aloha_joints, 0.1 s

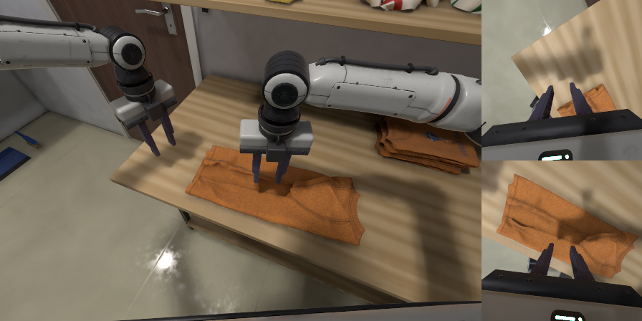R joints 83 28 -86 107 82 -93 84, 420 -82 880, 4 -1 -100, -9 -100 0, 42. L joints 107 28 -122 79 109 -70 -92, 543 190 873, 1 1 -100, 70 -72 0, 42. Torso joints 333. Base. Head -3 52. Camera 145 -4 1295, 62 -3 -78, -5 -100 0
[1.860, 0.488, -2.128, 1.385, 1.907, -1.223, -1.601, 0.33, 1.456, 0.493, -1.499, 1.870, 1.439, -1.617, 1.464, 0.33, 0.333, 0.000, 0.000, 0.000, -0.052, 0.901]

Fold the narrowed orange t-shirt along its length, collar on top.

[1.837, 0.439, -2.103, 1.329, 1.912, -1.238, -1.729, 0.33, 1.455, 0.419, -1.500, 1.829, 1.426, -1.623, 1.540, 0.33, 0.333, 0.000, 0.000, 0.000, -0.051, 0.901]
